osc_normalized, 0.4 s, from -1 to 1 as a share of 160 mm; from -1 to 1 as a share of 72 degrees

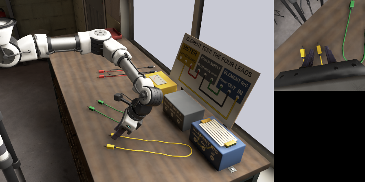R 520 -329 23, -43 38 -82, 65 76 0, 36. Base. Camera 221 -979 671, 43 72 -54, 85 -52 0

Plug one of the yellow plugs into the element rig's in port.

[-0.022, 0.008, -0.032, 0.000, 0.000, 0.000, 0.99, 0.000, 0.000, 0.000]
